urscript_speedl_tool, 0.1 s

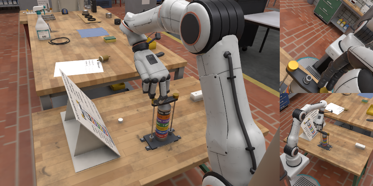R 76 469 688, 1 100 0, 57 0 -82, 15, tips 20 48 176, 34 81 178, 8 87 177, -14 60 82, -31 58 75. Base. Camera 725, 2 55 84, 100 -3 0

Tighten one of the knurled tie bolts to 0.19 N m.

speedl(in_tool([0.000, 0.000, 0.000, 0.00, 0.00, 0.00]), a=5)
rq_move(254)
set_thumb([0.000, 0.000, 0.000])
set_index([0.000, 0.000, 0.000])
set_middle([0.000, 0.000, 0.000])
set_ring([0.002, -0.008, 0.021])
set_little([0.004, -0.001, 0.017])
set_base([0.000, 0.000, 0.00])
